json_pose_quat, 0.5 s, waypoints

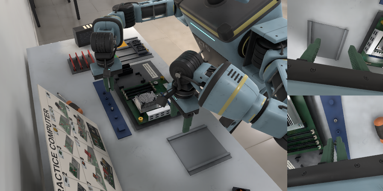R 575 -19 104, 0 0 -100, 100 0 0, 8. L 432 292 153, 1 0 -100, 1 -100 0, 67. Base. Camera 739 734 732, -29 -69 -66, -92 40 -2
{"right": {"position": [0.575, -0.019, 0.104], "rotation": [0.003, -0.708, -0.706, -0.001], "gripper": 0.008}, "left": {"position": [0.432, 0.292, 0.153], "rotation": [0.000, 1.000, 0.003, 0.003], "gripper": 0.067}, "base": [0.000, 0.000, 0.000]}

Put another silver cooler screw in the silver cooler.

{"right": {"position": [0.418, 0.099, 0.112], "rotation": [0.003, -0.707, -0.707, 0.001], "gripper": 0.006}, "left": {"position": [0.432, 0.293, 0.153]}}
